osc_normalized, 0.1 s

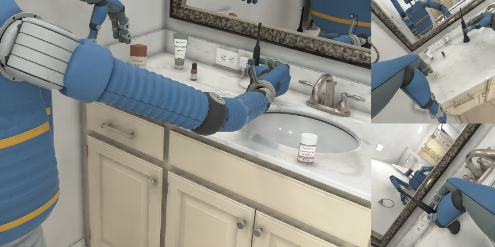R 1059 -209 127, 52 85 -7, 85 -52 3, 21, tips 26 50 198, 37 97 199, 7 98 199, -22 94 194. L 698 195 198, 0 0 -100, -100 0 0, 154, tips 26 17 196, 37 -167 198, 7 -168 200, -22 -169 194. Camera -672 -1168 825, 73 53 -44, 61 -79 5

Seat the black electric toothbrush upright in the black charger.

[0.002, 0.002, -0.035, 0.000, 0.000, 0.000, 0.91, 0.000, 0.000, 0.000, 0.000, 0.000, 0.000, 0.000, 0.000, 0.000, 0.000, 0.000, 0.000, 0.000, 0.000, 0.000, 0.000, 0.000, 0.000, -1.00, 0.000, 0.000, 0.000, 0.000, 0.000, 0.000, 0.000, 0.000, 0.000, 0.000, 0.000, 0.000]
